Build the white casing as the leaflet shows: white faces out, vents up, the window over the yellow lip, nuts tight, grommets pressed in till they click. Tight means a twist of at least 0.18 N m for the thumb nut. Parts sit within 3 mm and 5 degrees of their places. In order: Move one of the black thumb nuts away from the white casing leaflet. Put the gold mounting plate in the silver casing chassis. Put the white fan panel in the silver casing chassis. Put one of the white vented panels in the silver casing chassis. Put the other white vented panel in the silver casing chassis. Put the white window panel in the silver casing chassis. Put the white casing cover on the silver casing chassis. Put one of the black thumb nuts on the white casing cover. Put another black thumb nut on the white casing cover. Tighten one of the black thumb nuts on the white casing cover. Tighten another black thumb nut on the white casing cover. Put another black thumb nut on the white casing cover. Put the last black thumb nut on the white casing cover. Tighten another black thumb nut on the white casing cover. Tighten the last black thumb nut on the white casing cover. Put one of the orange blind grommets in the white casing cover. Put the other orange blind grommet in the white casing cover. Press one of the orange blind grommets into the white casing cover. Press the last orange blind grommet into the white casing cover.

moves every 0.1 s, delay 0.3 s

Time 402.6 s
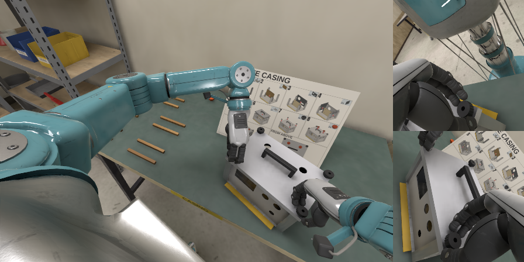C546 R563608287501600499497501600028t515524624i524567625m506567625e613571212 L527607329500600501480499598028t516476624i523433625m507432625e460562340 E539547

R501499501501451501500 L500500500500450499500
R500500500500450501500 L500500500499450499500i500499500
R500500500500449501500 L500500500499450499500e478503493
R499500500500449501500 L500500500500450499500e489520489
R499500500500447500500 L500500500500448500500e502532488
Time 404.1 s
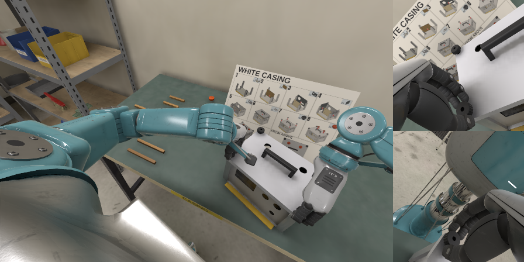C547 R563607287500600500427500432018t515530624i524563625m506562624e601557242 L527608329500600499440500420018t515471624i524438625m506438624e446579331 E539547

R499500500500554501500i498485495m499487494 L500499500500554499500i498511496e490477507
R499500500501553501500t504529488i498486495m500488495 L501499500499552499500t501476491m500511496
R499500500501551500500t504527490i498487496m500489496 L501499500499551499500t501477492i498510497m500510496
R499500500501550500500t503525491i498488497m500490497 L501499500499551500500t500479492
R498500500500550501500t503522492i498490497m499491497e502513477 L500500500500551500500t500480494i498508498m500508497
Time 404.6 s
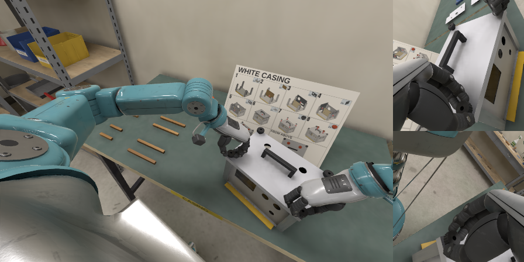C546 R564608287501600499403501524015t515532623i524563624m506561624e614560221 L526608329499600500400499506015t516469624i524439624m506439624e431567334 E539547

R498500500501551501500t503518494i499493498m499494498e492534483 L500500499500552500500t499484495i499507498m500507498
R499500500501554500500t503515495i499495498m500496498e486539494 L500500499500554500500t499485496i499507498m500506498
R499500501501556500500t503512497i499496499m500497499 L500500499500556500500t499488496i499505498m500505498e553493505
R500500502501557500500t501505499i500498499m500498499 L500500500500558501500t500495498i499502499m500502499
R500500502501556500500t499500500i500499500m500499500 L500500500500557501500t501500500i500499500m500499500e551485500
